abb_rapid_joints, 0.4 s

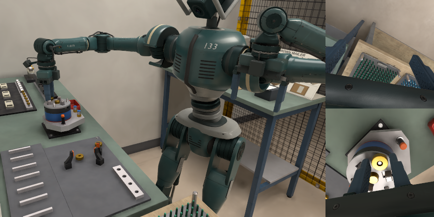R joints 64 78 -62 89 -95 93 55, 425 -502 134, 0 0 -100, -72 -70 0, 33. L joints 131 80 -94 137 -57 109 -118, 253 291 302, 0 0 -100, 0 100 0, 110. Torso joints 468. Base. Camera 934 519 536, -72 -58 -38, -64 76 6
T_ROB_R: MoveAbsJ [64.3,78.5,-62.0,88.9,-95.0,92.6,55.0], vmax, fine, tool0;
T_ROB_R: g_MoveTo 32.8;
T_ROB_L: MoveAbsJ [131.2,80.0,-94.0,136.7,-57.3,108.8,-117.8], vmax, fine, tool0;
T_ROB_L: g_MoveTo 110.0;
Set_torso [468.0];
Set_base [0.0,0.0,0.0];

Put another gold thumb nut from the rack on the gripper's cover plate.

T_ROB_R: MoveAbsJ [68.6,78.1,-59.2,89.1,-94.5,99.6,54.9], vmax, fine, tool0;
Set_base [-0.1,0.0,0.0];
